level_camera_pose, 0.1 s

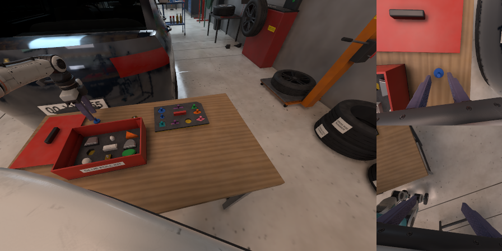R 442 187 65, 0 100 0, 96 0 -29, 128. L -500 467 477, 0 100 0, -31 0 95, 46. Base. Head 17 49. Camera 520, 0 76 65, 100 0 0
R610547266500600500596500471128 L375617369500600500469500595046 B500500500 E500500

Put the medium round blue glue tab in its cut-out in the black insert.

L375618369 E499500
